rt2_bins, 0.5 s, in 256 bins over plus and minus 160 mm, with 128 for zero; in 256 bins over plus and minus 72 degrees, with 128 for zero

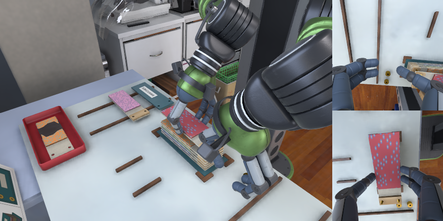R 461 150 90, 0 -11 -99, -100 0 0, 52, tips 0 -34 145, 12 35 146, -12 35 146. L 514 316 104, 0 0 -100, 0 -100 0, 34, tips 0 26 129, 12 -25 131, -12 -25 131. Base. Camera 749 465 446, -46 -66 -60, -81 59 -3

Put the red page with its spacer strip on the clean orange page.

0 128 128 118 130 128 128 179 128 128 128 128 128 128 128 128 128 128 128 128 128 128 128 186 128 128 128 128 128 128 128 128 128 128 128 128
